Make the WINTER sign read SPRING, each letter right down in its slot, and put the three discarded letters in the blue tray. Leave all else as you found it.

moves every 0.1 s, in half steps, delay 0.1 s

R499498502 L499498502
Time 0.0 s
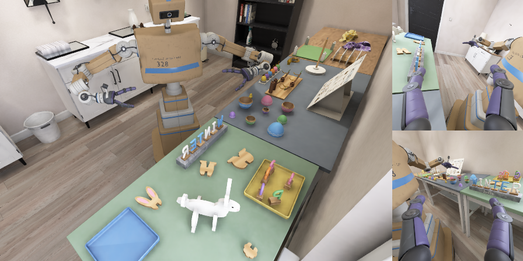C542 R407652489599507513512515402126t500426646i500574647e322639539 L545647523411507455456462581126t500575646i500426647e588644609

R499494502 L499494502
R499484504e505494498 L499484504e498492495
R499470504e508484496 L499470504e496480492
R501458504e508470496 L499458504e496466492
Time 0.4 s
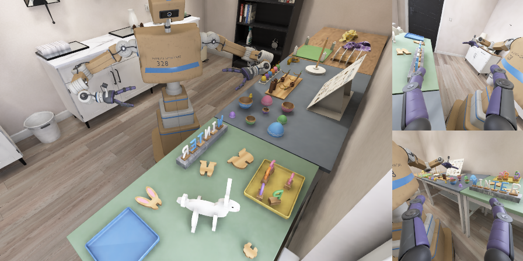C542 R407649489599507513512516402126t500426646i500574647e323637539 L545644523411507455456462581126t500575646i500426647e587642609

R501448503e506464496 L499448504e498460493
R499444502e506464496 L499442502e499460491
R499452502e506466496 L499450502e499462491
R499454504e506464496 L499456502e498462493
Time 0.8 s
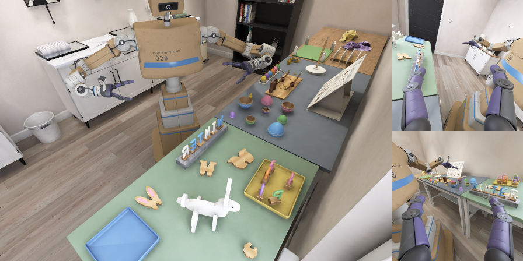C542 R407639489599507513512515402126t500426646i500574647e324630538 L545633523411507455456462581126t500575646i500426647e587634608

R499456504e506464496 L499458504e498460495
R499454504e506462496 L499454504e499458496
R501454503e506462496 L497454501e499458496
R499458502e506462496 L497458501e498460495
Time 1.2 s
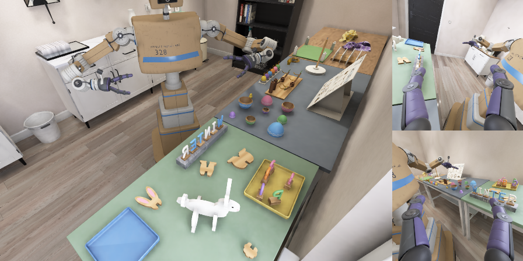C542 R407630489599507513512516402126t500426646i500574647e324622538 L545625523411507455456462581126t500575646i500426647e587626607

R499456502e506460496 L499456502e498460495
R499456504e506460496 L499456504e498460495
R501454504e506460496 L499454504e499458496
R501456504e506460496 L499454504e499456496
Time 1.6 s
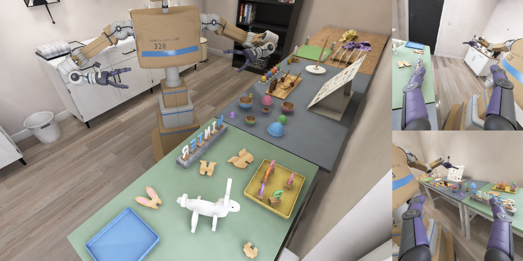C542 R407621489599507513512516402126t500426646i500574647e325614538 L545616523411507455456462581126t500575646i500426647e586618607

R499456502e506460496 L499456502e500456494
R499458502e506462494 L499458502e498460493
R499464502e508464494 L499464502e498462495
R499474502e508472494 L499474504e498470495
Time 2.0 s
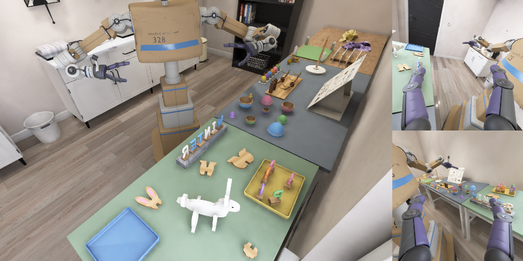C542 R407613489599507513512516402126t500426646i500574647e326606537 L545608523411507455456462581126t500575646i500426647e586609606

Re508490496
hold
hold
hold
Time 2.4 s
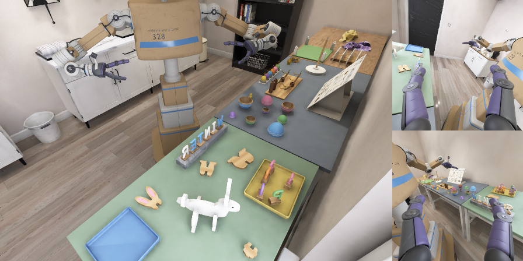C542 R407612489599507513512516402126t500426646i500574647e327605537 L545607523411507455456462581126t500575646i500426647e585608606

L499496502
R501498504496498501500t500506500i500493500 L497498501497502497500t500493500i500507500
R509502505486494504500t500512500i500488500 L490504499489504490500t500488500i500512500e508486494
R518510509471490509500t500511500i500489500 L479510495479510480500t500489500i500512500e512474491
R529518513447480513500t500509499i500490499 L464520489462520463500t500491500i500511500
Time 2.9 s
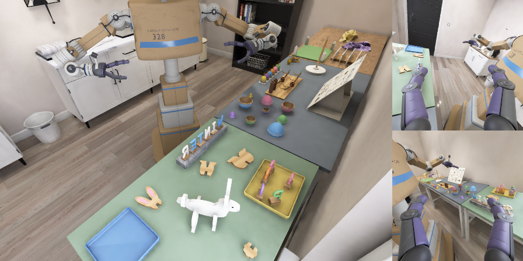C542 R409613489598510515514509401114t500434646i500564647e328603535 L544608522410509457456469584114t500565646i500435647e587605605

R535526515428470517500t500507500i500489500e515456459 L453528488448530450500t500493500i500511500
R537530515417462519500t500506500i500489500e519448452 L449532488438536442500i500511500e510456448
R534530518415458519500t500506500i500488500e520450456 L450532493434540441500t500495500i500511500e508458448
R529530521415454519500t500506500i500489500e521454459 L453534496433544442500t500494500i500511500e502462448
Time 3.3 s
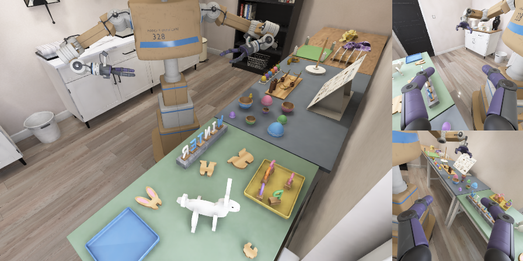C542 R416619492591532526537464415092t500443646i500552647e331594526 L534615520409527470474517595092t500557646i500448647e589597595

R523530519414450516500t500507500i500489500e524456462 L456534499433548444500t500492500i500511500e500464447
R516528516418446516500t500508500i500488500e523454466 L463530502436550446500t500492500i500511500e495468449
R512530515418442516500t500508500i500488500e524458468 L465530503435554445500t500492500i500512500e494466451
R507530511422442517500t500508500i500488500e522458474 L471530503438556448500t500492500i500512500e493462453
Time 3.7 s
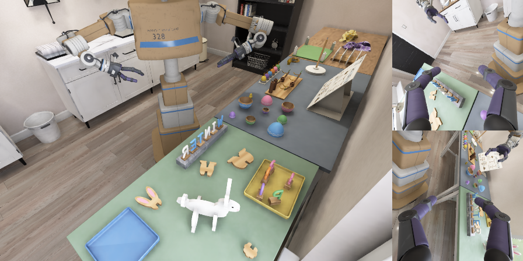C542 R420627495575559529566432467070t500452646i500539647e335585520 L526623519416551482521561577071t500548646i500461647e588590586

R501528509422438517500t500508500i500488500e523462476 L477530505438560448500t500492500i500512500e493460459
R496526505426436518500t500508500i500488500e523460478 L485530505441560450500t500493500i500513500e492462463
R492528504427434521500t500512500i500493500e524462481 L487530506442564448500t500489500i500511500e489466464
R488528498431432522500t500512500i500494500e521458482 L494528504446564449500t500488500i500506500e487466466
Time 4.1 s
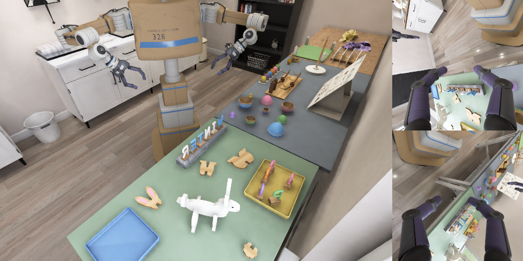C542 R419634496555581520573442536046t500462646i500525647e339577516 L522630520432573488568568526047t500538646i500475647e587582579

R482530496433430523500t500512500i500496500e523466483 L501528504448566448500t500487500i500504500e490464469
R479530493435428528500t500506500i500498500e525464483 L507530505451570447500t500491500e485460469
R475532491436428530500t500507498i500487496e527466484 L511532504454572445500t500493498i500512496e487462472
R473530486439426534500t500505500i500499500e529466485 L518532502458572445500t500495500i500501500e483466469
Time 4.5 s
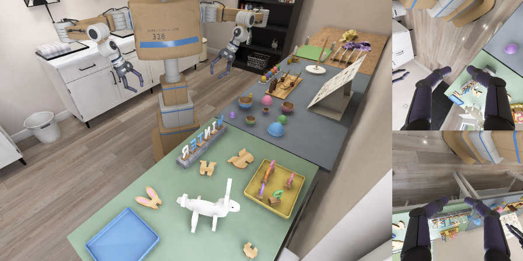C542 R415642494534594500546483587029t500475646i500520647e343570513 L524638520456589485586537466027t500524646i500480647e585575573

R469530485445428536500t500508498i500489496e531478483 L523530502462570444500t500492497i500510496e479464469
R467530484451434538500t500515495i500482492e536476483 L529532502466572441500t500498501i500495502e476470466
R470526487460444535500t500500501i500504501e533482484 L534532501470570441500i500495501e474470465
R478516490471460528500e530484487 L534528501478564443500e473466463
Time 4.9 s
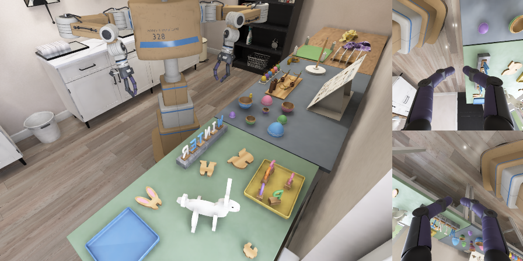C542 R409649490515596476498524597002t500487643i500505641e348565510 L530645520484596476562491422016t500518645i500486645e581568568

R485510495481474519500e525486490 L533524503484554450500t500501500e472470467
R492504499490488509500i500507502 L525518502490538462500e480484474
Rt500499500 L516512502494524475500e484492479
L508504503496512486500e491492488
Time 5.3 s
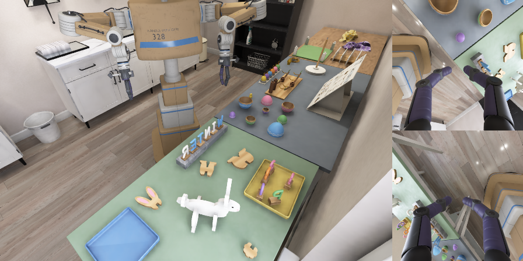C542 R406651488509594467478534591022t500480646i500519646e352563509 L536650519505595468525468409023t500520646i500480646e577564562

hold
hold
hold
hold
hold
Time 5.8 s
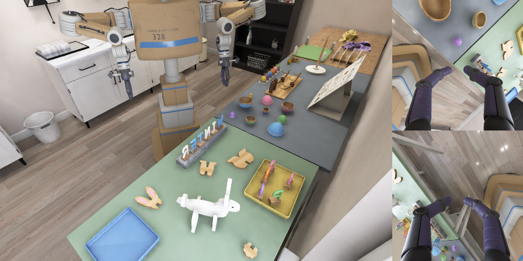C542 R406651488509594467479534592023t500480646i500519646e352563509 L537651519507594466521466408023t500520646i500480646e576563562

R499496504 L499496504
R499494504
L499496504
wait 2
B501500501
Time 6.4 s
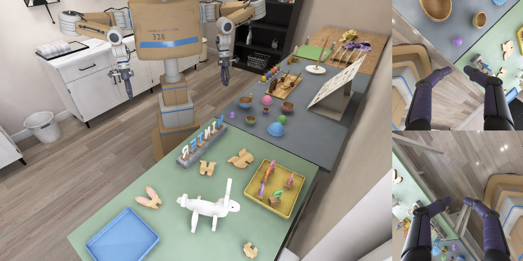C542 R406650488509594467479534592023t500480646i500519646e351563509 L537651520507594467521466408023t500520646i500480646e576563562

B504498506
B510495516
B517491528
B524488539
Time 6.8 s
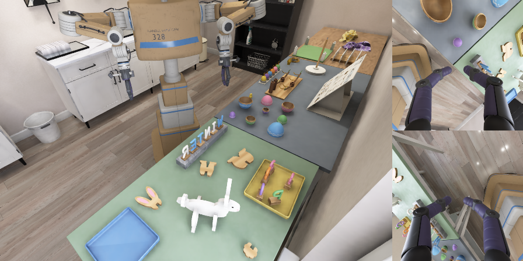C542 R408650484510594467476534591023t500480646i500519647e354563500 L539650520508594467524466409023t500520646i500480646e576563563

B530486548
R499498502 B536484556
B541482564
B544481569
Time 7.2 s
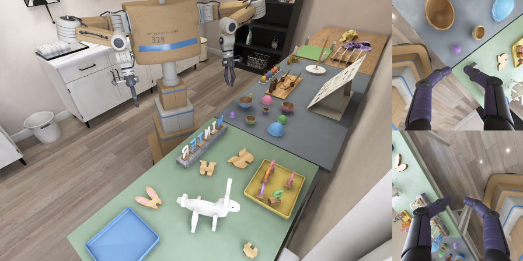C542 R422650465514594469463534587023t500480646i500519647e368563471 L546651519513594468536466413023t500520646i500480646e577563568

B546480572
B547480574
B546480572
B545480571
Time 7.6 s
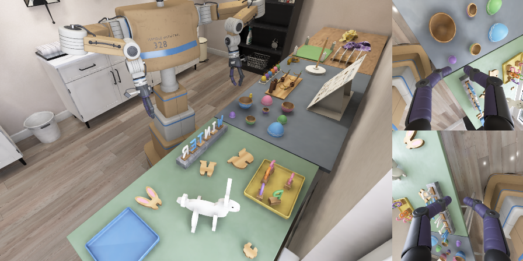C542 R447651441521594473446534577023t500480646i500519647e393563436 L557650520519594472554466423023t500520646i500480647e578563575

B541482565
B537484559
B532485551
B527487543
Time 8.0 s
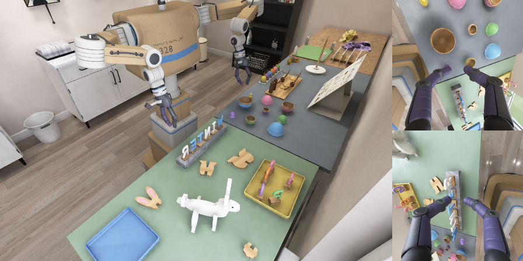C542 R473651426525594477433534566023t500480646i500519647e419563412 L566651523524594476567466434023t500520646i500480647e576563580

B520491532
B514494521
B506497509
hold
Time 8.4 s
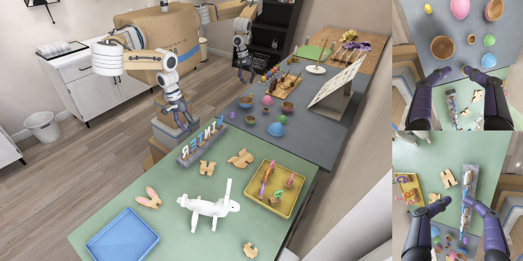C542 R485651420527594479428534560023t500480646i500519647e430563403 L571651524526594478572466440023t500520646i500480646e576563582

hold
hold
hold
E499501
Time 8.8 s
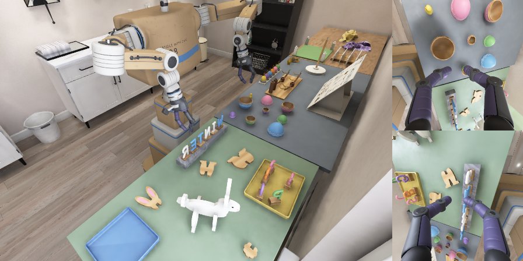C542 R485650420527594479428534560023t500480646i500519647e430563403 L570650525526594478572466440023t500520646i500480647e576563582

E486517
E461545
E433577
E416596
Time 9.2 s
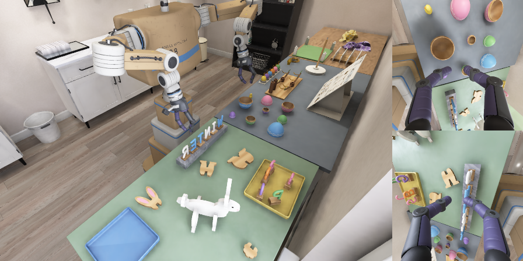C542 R485650420527594479428534560023t500480646i500519647e430563403 L571651525526594478572466440023t500520646i500480646e576563582

E417595
E438572
hold
hold
